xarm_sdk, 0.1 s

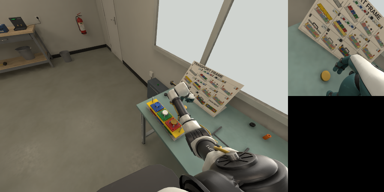R 476 -539 917, -1 0 -100, 17 -99 -1, 51, tips 15 14 124, 23 79 125, 7 80 125, -10 40 66, -21 39 60. Base. Head -22 45. Camera 67 -36 1558, 65 -26 -71, -37 -93 0
arm.set_servo_cartesian([476.1, -539.0, 917.2, -179.7, 0.4, 9.7])
arm.set_gripper_position(450)
arm.move_thumb(14.8, 13.9, 123.8)
arm.move_index(23.4, 79.5, 125.2)
arm.move_middle(6.6, 80.0, 124.8)
arm.move_ring(-9.8, 40.2, 66.2)
arm.move_little(-21.0, 39.3, 59.8)
base.move(0.0, 0.0, 0.0)
head.move(-21.9, 45.0)

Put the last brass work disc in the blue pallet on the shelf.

arm.set_servo_cartesian([481.0, -567.5, 876.2, -180.2, 0.1, 9.8])
arm.set_gripper_position(451)
arm.move_thumb(14.7, 14.0, 123.8)
arm.move_index(23.4, 79.3, 125.2)
arm.move_middle(6.6, 79.8, 124.8)
arm.move_ring(-9.8, 40.1, 66.0)
arm.move_little(-21.6, 39.4, 59.1)
base.move(0.0, -0.2, 0.0)
